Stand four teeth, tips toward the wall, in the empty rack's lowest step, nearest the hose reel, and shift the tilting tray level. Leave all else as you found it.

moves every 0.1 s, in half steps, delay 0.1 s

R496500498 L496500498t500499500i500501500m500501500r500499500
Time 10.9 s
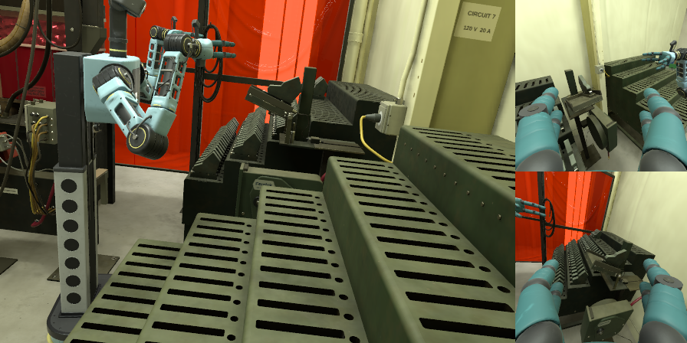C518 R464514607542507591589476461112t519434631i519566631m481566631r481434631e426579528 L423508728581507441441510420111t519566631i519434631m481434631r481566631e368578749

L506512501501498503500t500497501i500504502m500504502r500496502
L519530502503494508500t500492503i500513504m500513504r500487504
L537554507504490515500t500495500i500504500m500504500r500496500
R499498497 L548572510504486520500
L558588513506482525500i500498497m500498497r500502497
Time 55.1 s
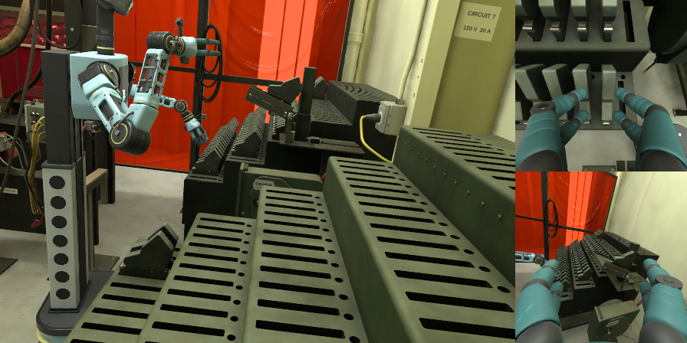C518 R450514612542507590589476460112t519434631i519566631m481566631r481434631e412579532 L440636764559581497494500400036t519526631i519473631m481474631r481526631e334573754

L504514491
L511532487
L521556484
L527564482500498500500
L532566484
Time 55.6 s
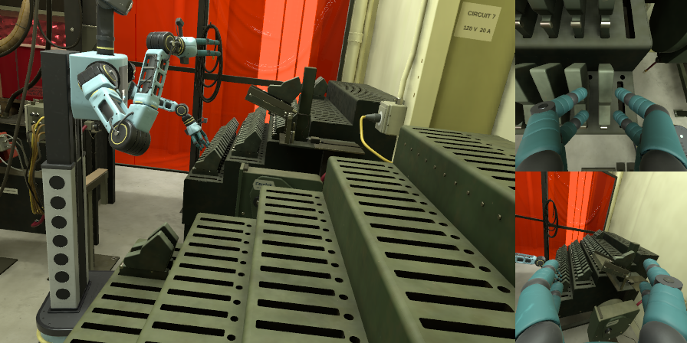C518 R450514611542507590589476460112t519434631i519566631m481566631r481434631e412579532 L444644762559581497494500400036t519526631i519473631m481474631r481526631e339576753

L535558488
L530544492
L522532495t500494500i500505500m500505500r500495500
L512520497
Lt500494500i500505500m500505500
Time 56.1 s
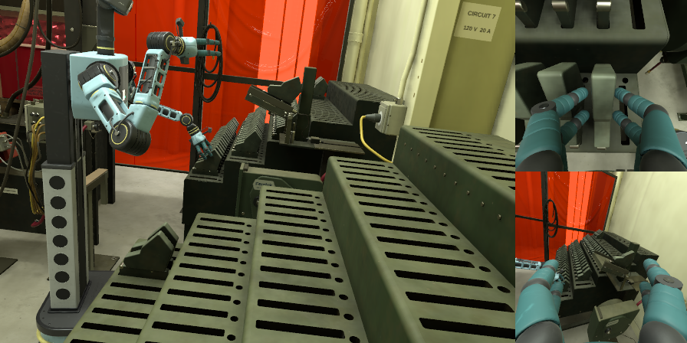C518 R450514611542507590589476460112t519434631i519566631m481566631r481434631e412579532 L450653760559581497495500400029t519522632i519477631m481477631r481523631e346584750

Lt500499499i500505500m500505500r500495500
L500500500i500505500m500505500r500501500
Li500505500m500501500r500501500
Lt500492498i500508497m500509497r500490497
Lt500480492i500525488m500526488r500471487
L498498499t500470486i500538476m500539476r500458475
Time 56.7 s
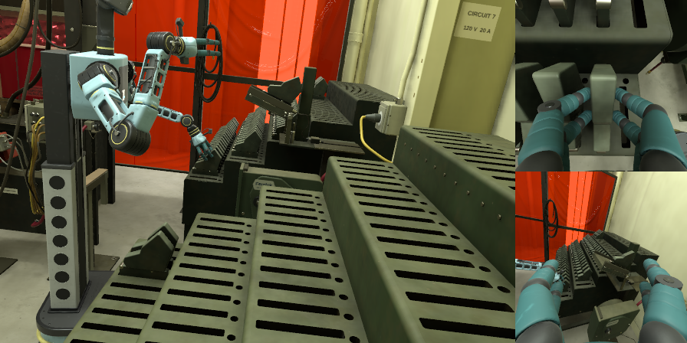C518 R450514611542507590589476460112t519434631i519566631m481566631r481434631e412579532 L450654760559581497495500400022t519520630i519482631m481482631r481520630e346585749

L498488499t500469484i500541472m500541472r500457472
L498480499m500541472
L498472499
L498464499
L498450499
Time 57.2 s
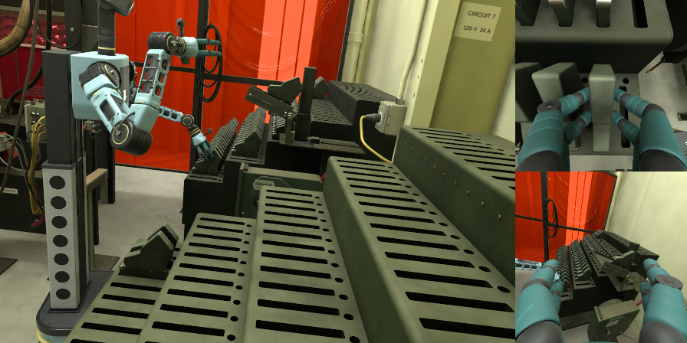C518 R451514612542508590589476460112t519434631i519566631m481566631r481434631e412579532 L450654760558582497495500400021t518519630i519482631m481482631r481519630e346584750

L497434496
L495420493
L489398490501502498500
L491394478
L493398459500502496500
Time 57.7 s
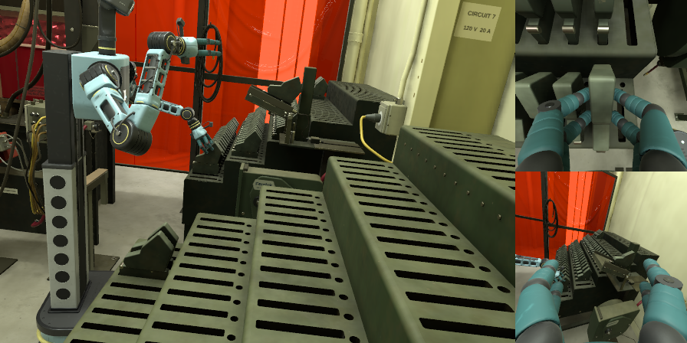C518 R451514612542507590589476460112t519434631i519566631m481566631r481434631e412579532 L450640760559581497495500400021t518519630i519482631m481482631r481519630e343577754

L497422428
L500440404499502493500
L501456398
L500466409499502493500
L497476432
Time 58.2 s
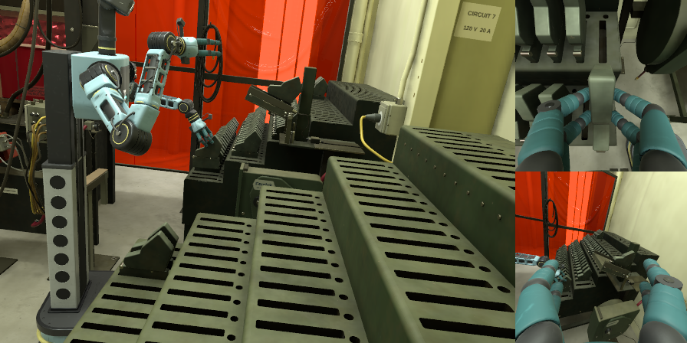C518 R451514612542507590589476460112t519434631i519566631m481566631r481434631e412579532 L451631743561579496494500400021t518519630i519482631m481482631r481519630e341578753

L496480454
L494482475499500497500
hold
hold
hold
